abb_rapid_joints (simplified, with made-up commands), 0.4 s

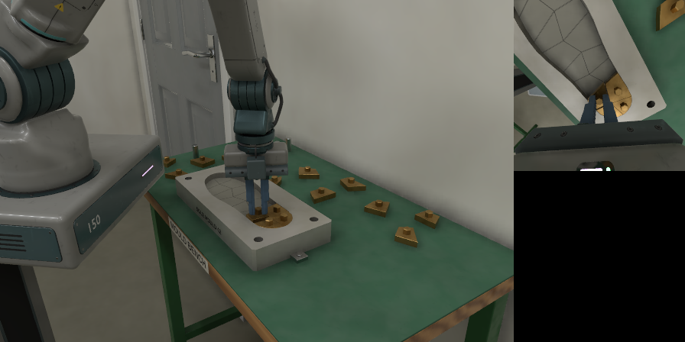R joints 13 42 39 135 -69 27 -17, 387 125 841, 0 0 -100, 98 20 0, 12. Torso joints 559. Base. Camera 531 -580 1231, -18 90 -40, 98 18 -4
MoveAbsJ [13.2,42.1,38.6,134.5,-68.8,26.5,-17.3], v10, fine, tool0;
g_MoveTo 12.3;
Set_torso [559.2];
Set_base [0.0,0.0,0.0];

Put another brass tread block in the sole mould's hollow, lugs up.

MoveAbsJ [13.5,42.7,37.7,134.2,-69.7,26.1,-17.6], v20, fine, tool0;
g_MoveTo 0.4;
